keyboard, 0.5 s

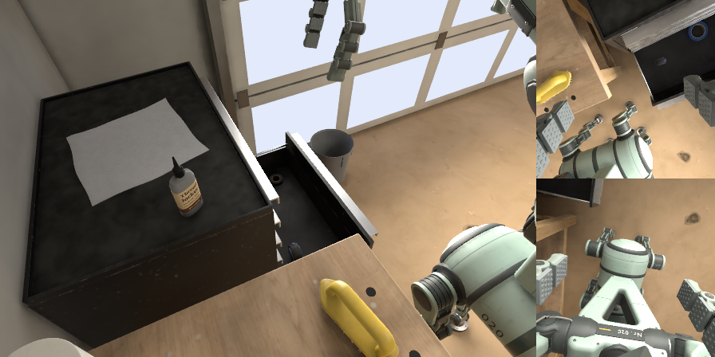R 448 246 628, 0 100 0, 92 0 40, 116. L 69 259 485, -24 96 -11, -19 6 98, 116. Camera 1482, -4 74 68, 100 6 0

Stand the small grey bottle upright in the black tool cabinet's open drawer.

L> a69 f47 w18 k6 q13 j14
